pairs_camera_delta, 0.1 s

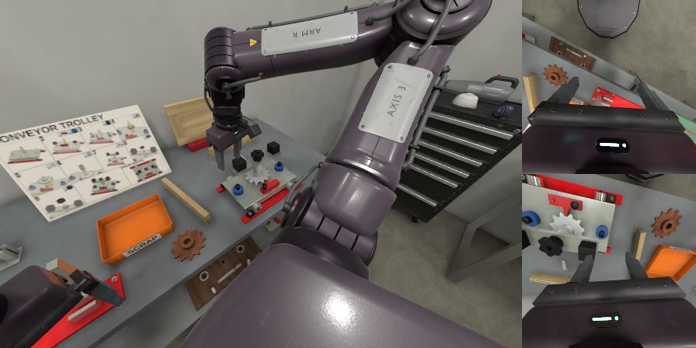R -96 -43 527, -11 68 73, -57 56 -60, 60. L -250 223 222, 0 74 67, -46 60 -65, 110. Camera 538, 0 -74 -68

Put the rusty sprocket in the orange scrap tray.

R: position x=-23 y=+21 z=-17 rotation rx=+0.9 ry=-7.5 rz=-4.4 | L: rotation rx=+0.1 ry=+0.0 rz=+0.0
